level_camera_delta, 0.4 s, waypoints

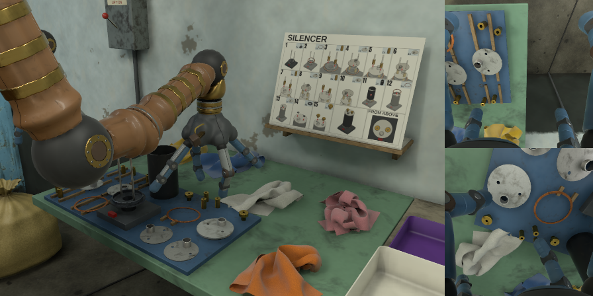R -31 403 886, 0 100 0, -50 0 86, 91, tips 0 -62 179, 146 0 157, 0 48 179, -146 0 157. L -516 371 1139, 0 100 1, -99 0 -11, 195, tips 0 110 179, 110 0 179, 0 -110 179, -110 0 179. Base. Camera 540, 0 33 94, 100 0 0

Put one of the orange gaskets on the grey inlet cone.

R460540500501511499462t500521494i500500500m500480484r500500500 L502500500499499500500 B500500500
